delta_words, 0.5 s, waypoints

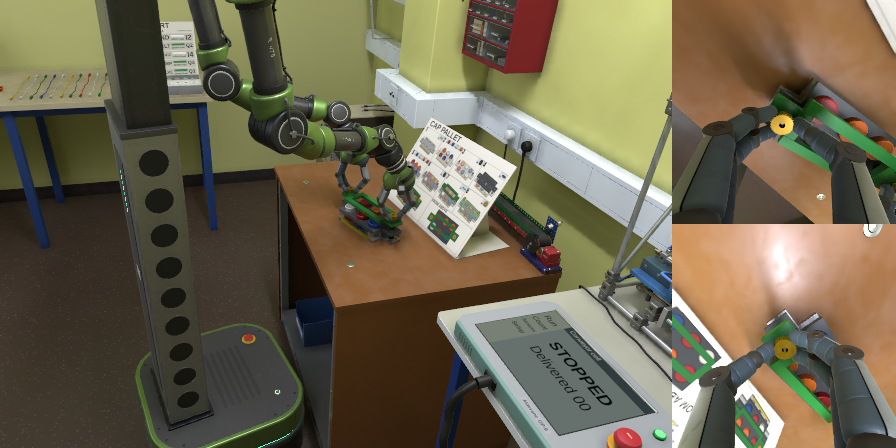R 195 736 1329, -3 100 0, -100 -3 -7, 14, tips 0 -17 145, 12 14 146, -12 15 146. L 77 736 1494, -3 100 2, 90 4 -44, 15, tips 0 16 145, 12 -16 147, -12 -15 146. Base. Camera 826, 2 50 86, 100 -4 0

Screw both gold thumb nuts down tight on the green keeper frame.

R right 0 tipnear 1 cw 77 tipright 1 close 14t500520491i500485494m500485494 L left 1 tipnear 1 cw 77 close 14t500478490i500516493m500514494 B500500500
